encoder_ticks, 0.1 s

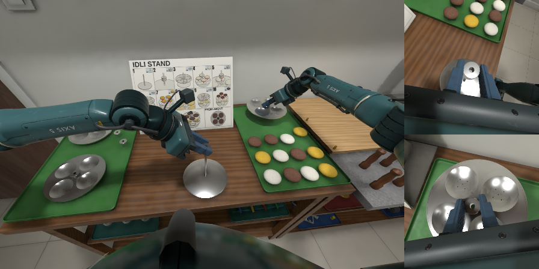R joints 79 43 -83 45 -74 52 -37, 696 -374 84, 53 31 -79, 50 -87 0, 26. L joints 85 36 -87 119 -97 47 4, 392 -47 161, 12 -70 -70, -99 -17 0, 26. Torso joints 325. Base. Camera 111 -9 477, 72 -8 -69, -11 -99 0
2952,2537,1107,2556,1210,2644,1630,26,3017,2454,1058,3406,947,2582,2099,26,325,0,0,2048

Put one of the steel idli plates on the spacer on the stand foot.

2953,2538,1107,2558,1209,2644,1631,16,2977,2453,1034,3402,897,2557,2099,17,325,0,0,2048
